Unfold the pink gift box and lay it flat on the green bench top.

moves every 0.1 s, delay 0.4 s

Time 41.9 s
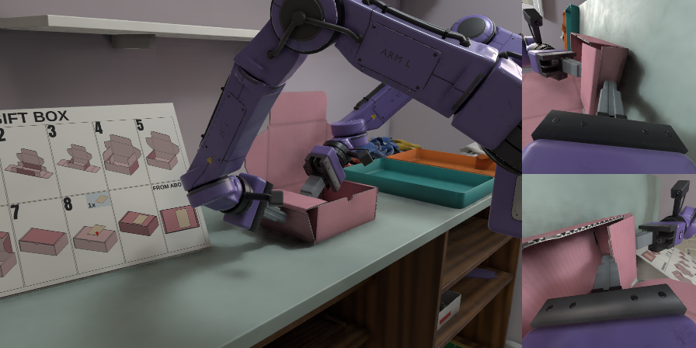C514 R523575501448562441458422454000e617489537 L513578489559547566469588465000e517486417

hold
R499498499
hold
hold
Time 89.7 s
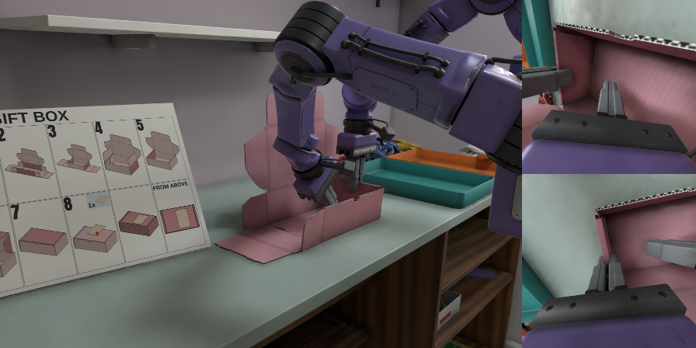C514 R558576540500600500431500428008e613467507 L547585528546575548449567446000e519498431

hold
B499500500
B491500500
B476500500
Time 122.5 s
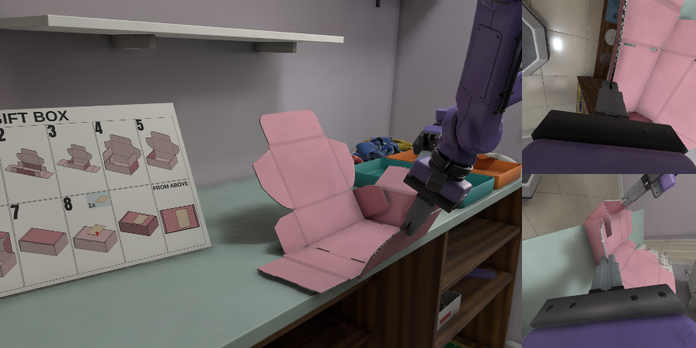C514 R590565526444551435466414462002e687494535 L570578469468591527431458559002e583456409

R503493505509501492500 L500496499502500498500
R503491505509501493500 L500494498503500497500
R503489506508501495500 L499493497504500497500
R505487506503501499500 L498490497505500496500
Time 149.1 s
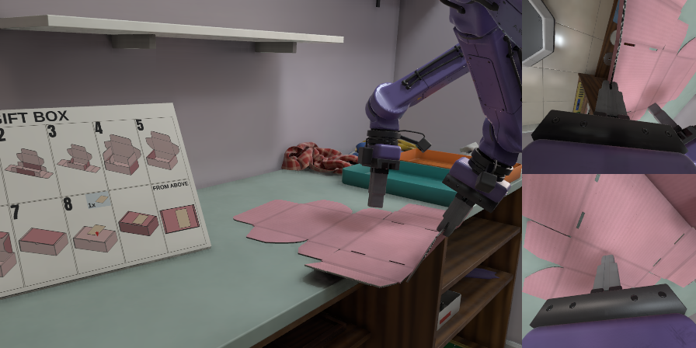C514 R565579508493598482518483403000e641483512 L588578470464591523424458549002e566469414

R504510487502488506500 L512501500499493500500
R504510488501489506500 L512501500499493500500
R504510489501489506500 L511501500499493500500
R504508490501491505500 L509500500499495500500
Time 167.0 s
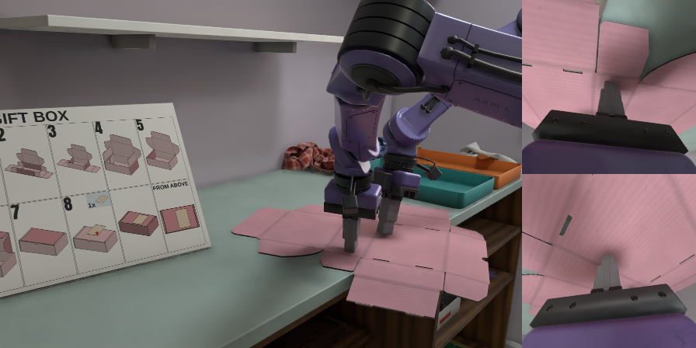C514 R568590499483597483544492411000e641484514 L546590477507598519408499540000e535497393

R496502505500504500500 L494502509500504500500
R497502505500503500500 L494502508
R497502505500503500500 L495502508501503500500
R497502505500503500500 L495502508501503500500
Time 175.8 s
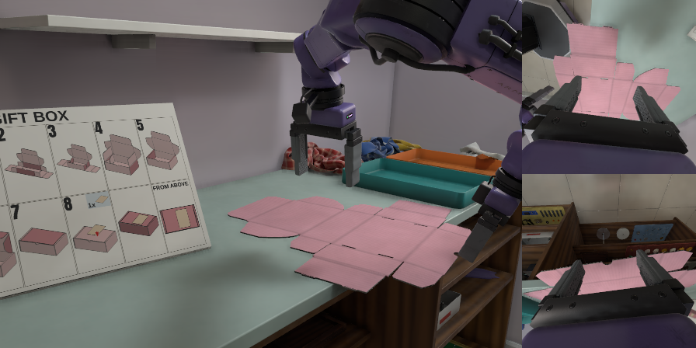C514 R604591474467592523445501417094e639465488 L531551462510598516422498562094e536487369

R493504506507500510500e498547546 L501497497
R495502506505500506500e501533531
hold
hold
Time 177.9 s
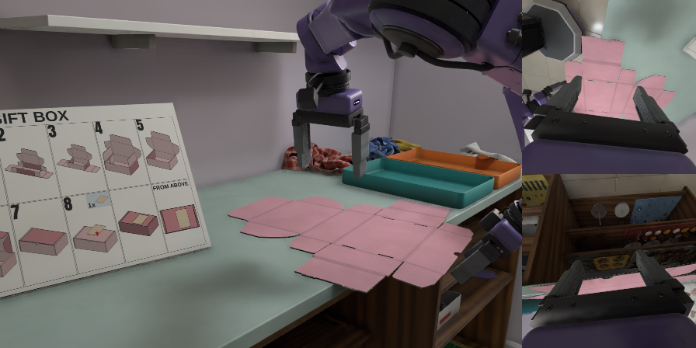C514 R600597476449579535444500417094e633488509 L531546454510598515420499560094e537486363

R499483501
R498484502
R495486504
R492488506
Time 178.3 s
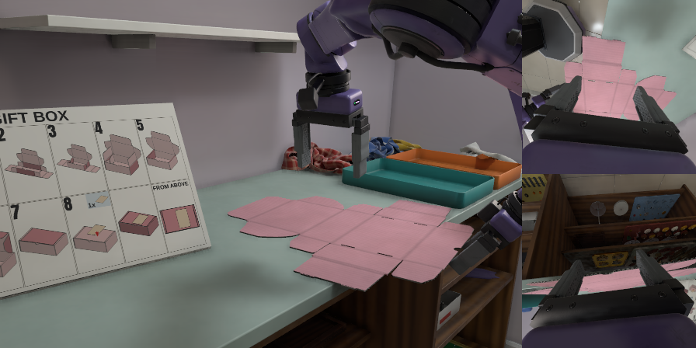C514 R599593476449579534444500417094e638485511 L531546454510598515420499560094e537486363

R489492508
R489496509
R489499509
R489499509
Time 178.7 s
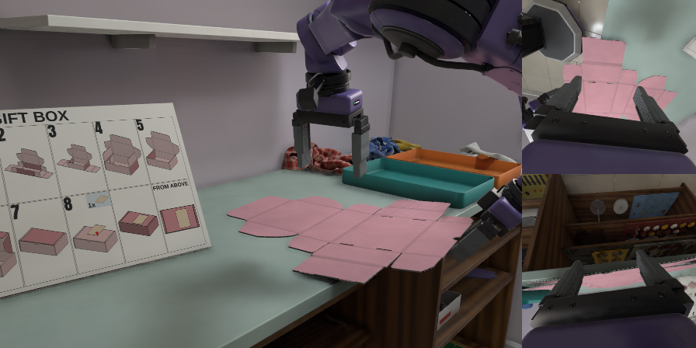C514 R598588477449579534444500417094e642481512 L531546454510598515420499560094e537486363

R487500510
R487500510
R486500511
R486500511
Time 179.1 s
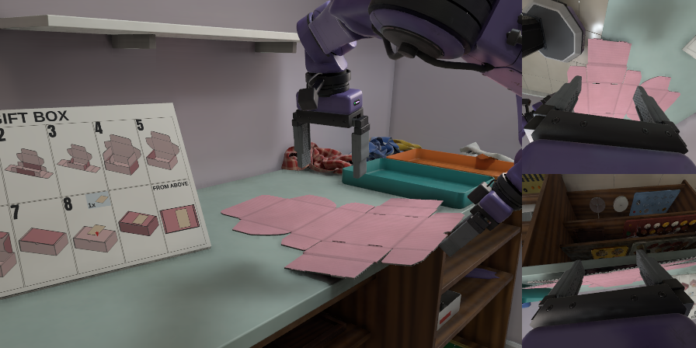C514 R594587480449579534444500417094e644480513 L531546454510598515420499560094e537486363

R486500511
R487500510
R489500508
R491499506
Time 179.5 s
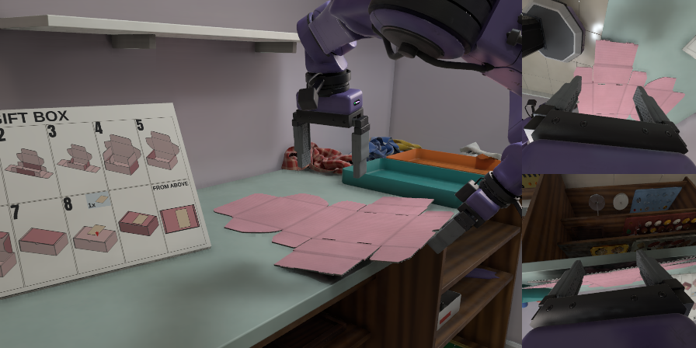C514 R589587484449579534444500417094e645481514 L531546454510598515420499560094e537486363

hold
R497499502
hold
hold
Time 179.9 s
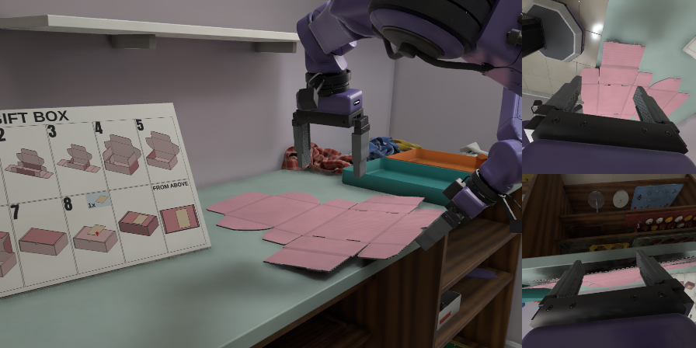C514 R586587487449579534444500417094e645481515 L531546454510598515420499560094e537486363

hold
R498501501
R496502502
R493503504
R491504506
R489503507500501500500
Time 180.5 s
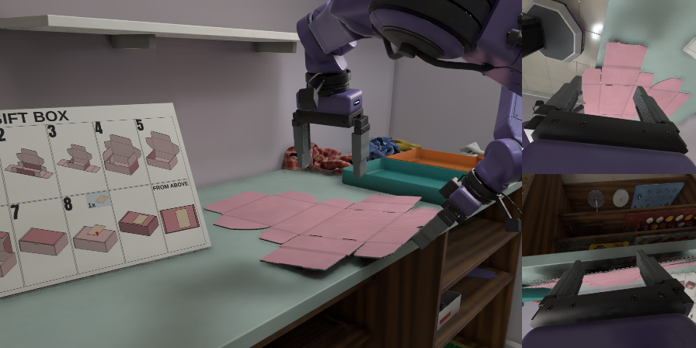C514 R585586487449579534444500417094e645481515 L531546454510598515420499560094e537486363

R489501508
R488500509
R488499509
R487500510
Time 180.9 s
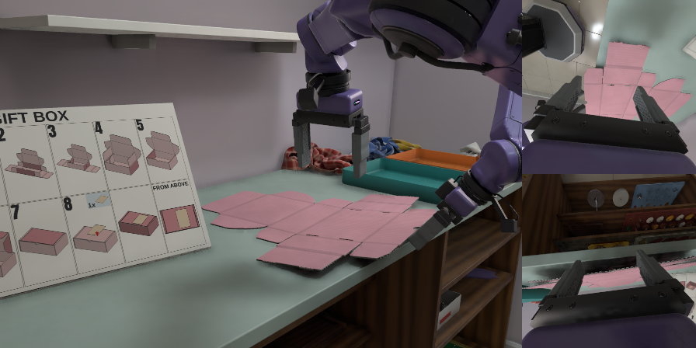C514 R582588489449579534444500417094e644482515 L531546454510598515420499560094e537486363

R487501510499501499500
R487501510
R487500510
R488499509
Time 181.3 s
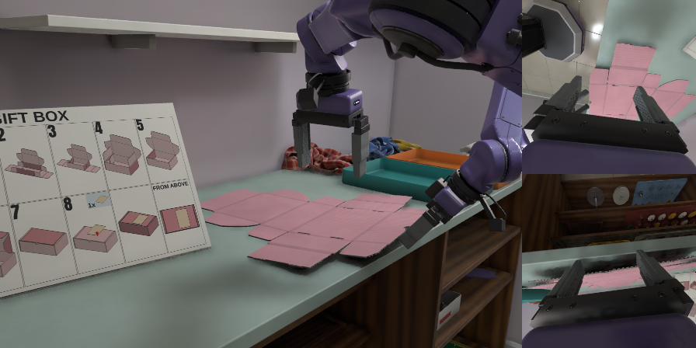C514 R578588491450579535443500418094e644483516 L531546454510598515420499560094e537486363

R489499509
R491500507e500504503
R492500505
hold
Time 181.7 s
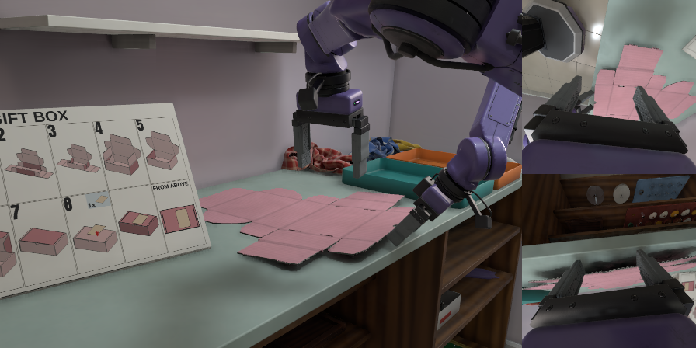C514 R574588495451580535443500418094e644483516 L531546454510598515420499560094e537486363

R498499501500500500500
hold
hold
hold
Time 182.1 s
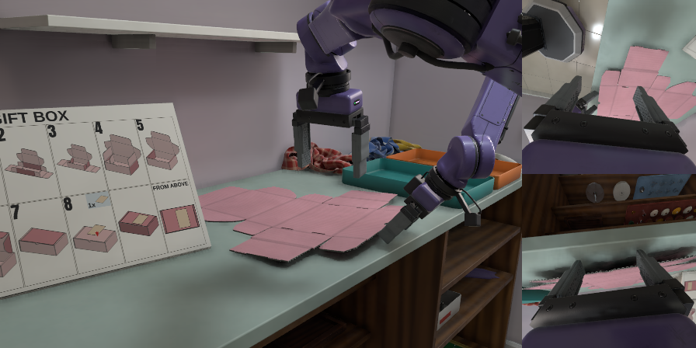C514 R571588497451580535443500418094e643485516 L531546454510598515420499560094e537486363

R501500499499500499500
R502500498498500497500
R503501497497500496500
R505501495496500495500
R507501494496500495500
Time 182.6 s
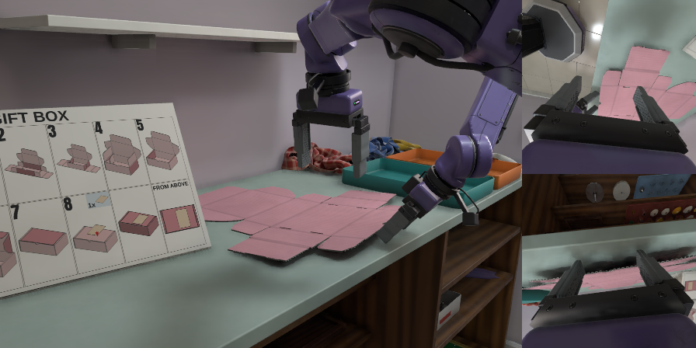C514 R570588497451580534443500418094e644484516 L531546454510598515420499560094e537486363

R508501493497500495500
R509500494498500496500
R509499494498500497500
R509497494498500497500
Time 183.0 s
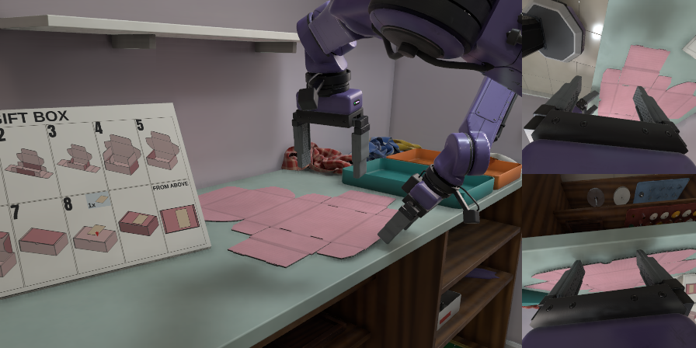C514 R572588496455584531443500418094e644483516 L531546454510598515420499560094e537486363

R509495494498500497500
R509495494
R508495494498500498500
R507496495
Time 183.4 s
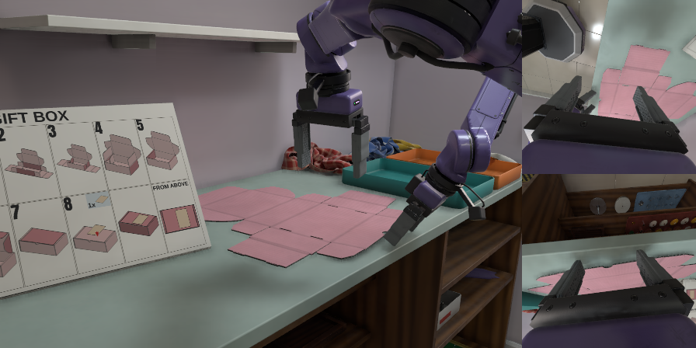C514 R575588494459586529443500418094e645482516 L531546454510598515420499560094e537486363

R506496496
R504498498499500499500
hold
hold
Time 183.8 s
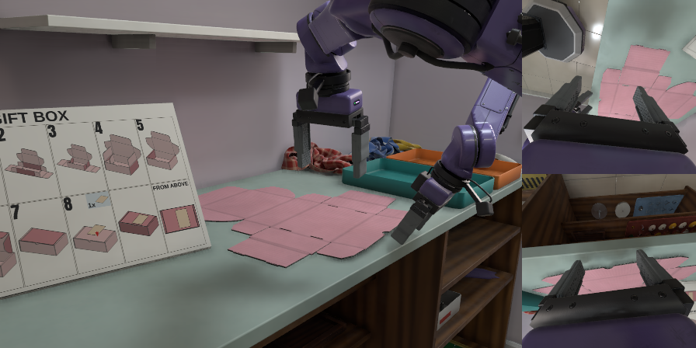C514 R578586492461588527443500418094e646480515 L531546454510598515420499560094e537486363

hold
R504494501499500499500
R509488503498500498500
R517479506496500497500e528489510
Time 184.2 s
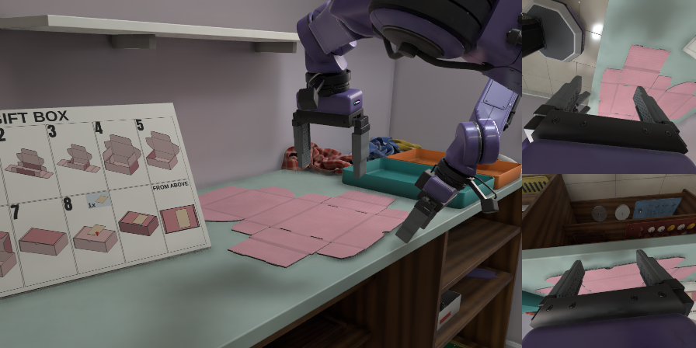C514 R579586491462588526443500418094e647479515 L531546454510598515420499560094e537486363

R522474509494501496500
R527469512493501495500
R528468513492501495500
R528468515492501495500e553495513
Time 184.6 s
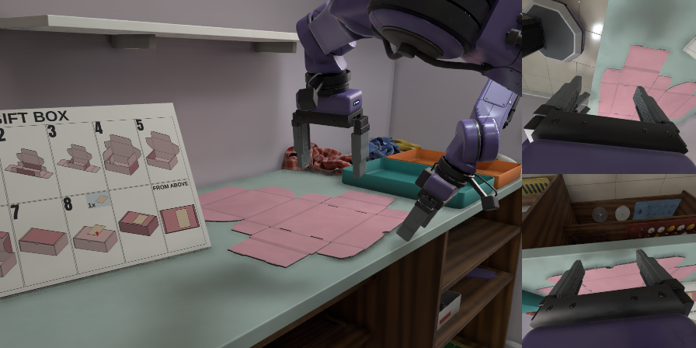C514 R581582492463590525443499418094e651477517 L531546454510598515420499560094e537486363

R527469517493502495500
R527470520493503494500
R527470522494503494500e549506508
R527471523494503495500
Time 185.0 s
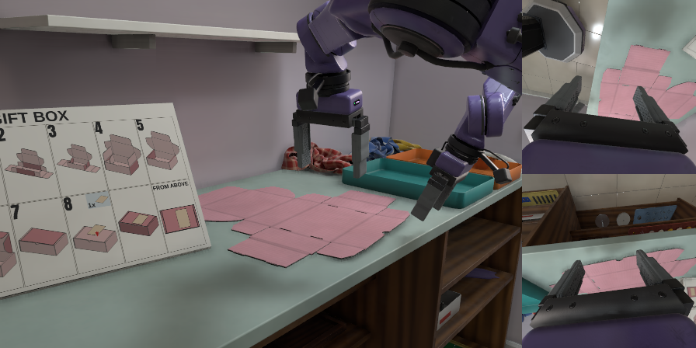C514 R589573496467593518442495419094e668473521 L531546454510598515420499560094e537486363

R527472523494503495500
R527474524494503495500
R527477523494503495500
R522482519496503496500
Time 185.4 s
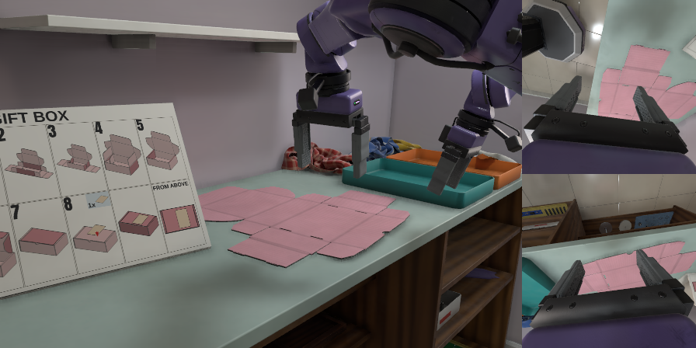C514 R598563502473596511439492421094e685475525 L531546454510598515420499560094e537486363

R517487515497502497500
R510492509
Re506505502
R502499501
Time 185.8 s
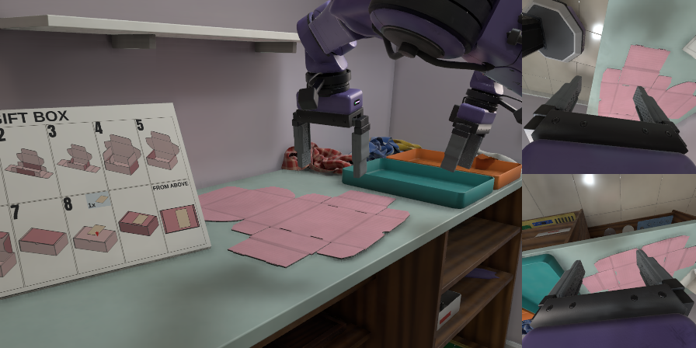C514 R607554510478597505436490424094e699479525 L531546454510598516420499560094e537486363

hold
hold
hold
hold
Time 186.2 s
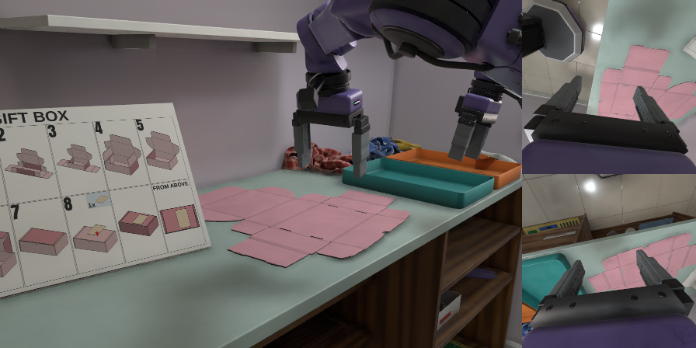C514 R610551513480598504435489425094e702480526 L531546454510598515420499560094e537486363

hold
hold
hold
hold
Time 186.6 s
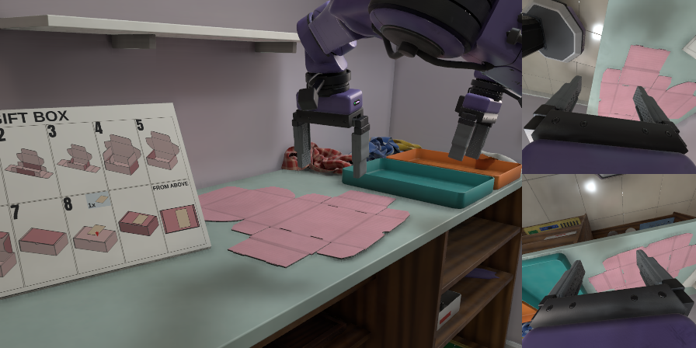C514 R610551513480598504435490425094e702480526 L531546454510598515420499560094e537486363

hold
hold
hold
hold
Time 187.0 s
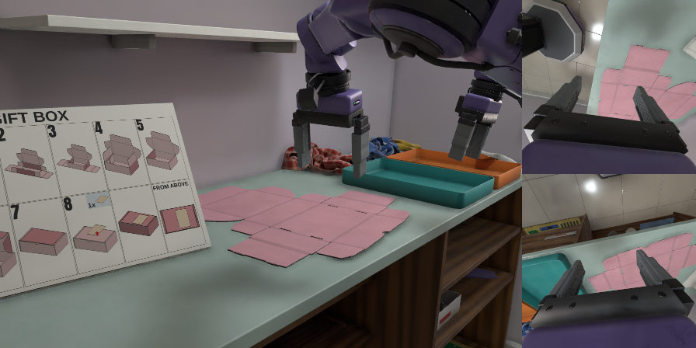C514 R610551513480598504435490425094e702480526 L531546454510598515420499560094e537486363

done
